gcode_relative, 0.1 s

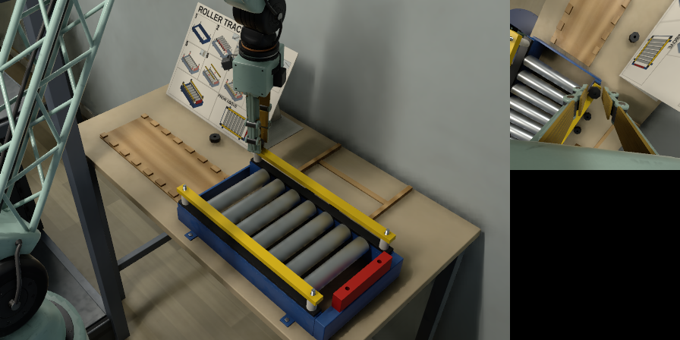R 723 116 137, 0 0 -100, 90 43 0, 38. Camera -42 -694 990, 52 55 -65, 73 -68 0

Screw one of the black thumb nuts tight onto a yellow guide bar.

G91 G1 X0.0 Y0.0 Z0.0 A0.0 B0.0 C1.7 S21.0
